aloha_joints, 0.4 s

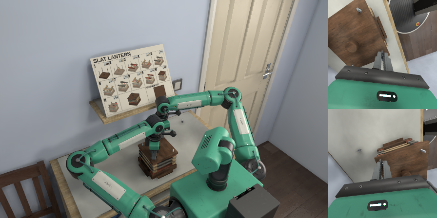R joints 119 24 -103 98 -64 87 -12, 544 -56 162, 0 0 -100, -99 15 0, 8. L joints 105 29 -79 118 111 -100 -33, 424 64 164, -1 0 -100, -82 58 1, 8. Torso joints 532. Base. Camera -385 572 1139, 67 -46 -58, -54 -84 4
[1.841, 0.506, -1.375, 2.057, 1.941, -1.744, -0.579, 0.07, 2.084, 0.425, -1.790, 1.711, -1.110, 1.518, -0.204, 0.07, 0.532, 0.000, 0.000, 0.000]

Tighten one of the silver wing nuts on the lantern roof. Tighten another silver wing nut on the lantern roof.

[1.892, 0.512, -1.428, 2.061, 1.959, -1.701, -0.096, 0.37, 2.028, 0.435, -1.716, 1.712, -1.158, 1.569, -0.681, 0.37, 0.532, 0.000, 0.000, 0.000]
